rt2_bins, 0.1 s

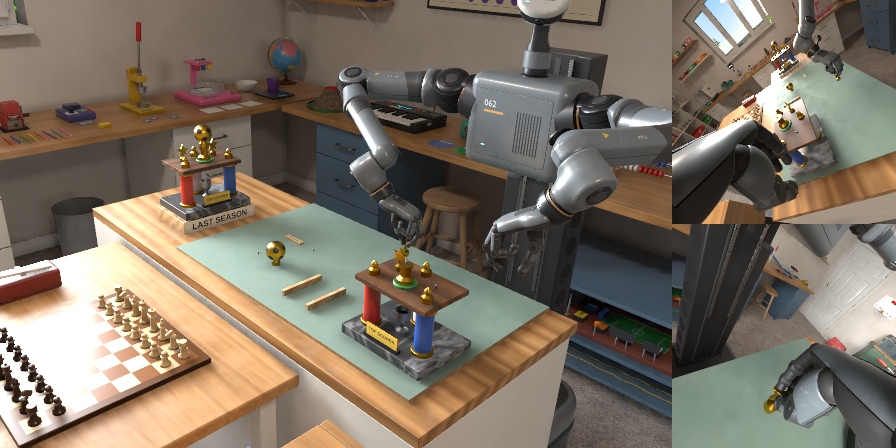R 349 -134 88, -3 5 -100, -43 90 6, 0, tips 17 41 122, 24 58 124, 6 56 123, -13 42 57. L 580 312 272, 0 0 -100, -25 97 0, 22, tips 17 -28 123, 25 -66 125, 6 -66 124, -13 -40 67. Base. Camera 1521 832 799, -63 -67 -40, -73 68 2

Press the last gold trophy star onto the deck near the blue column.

0 135 136 134 128 128 114 255 128 128 128 128 128 128 128 128 128 128 128 128 128 128 128 128 128 128 196 128 128 128 128 128 128 128 128 128 128 128 128 128 128 128
